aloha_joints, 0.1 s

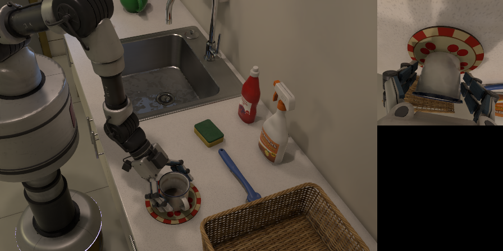R joints 51 56 119 0 -37 0, 378 -429 950, 42 -52 -74, 78 63 0, 106. Torso joints 212. Camera 128 -1029 1879, 30 64 -71, 92 -38 4
[0.889, 0.977, 2.074, 0.002, -0.643, 0.001, 0.89, 0.212]

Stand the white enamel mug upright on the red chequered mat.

[0.889, 0.977, 2.075, 0.003, -0.644, 0.000, 0.90, 0.212]
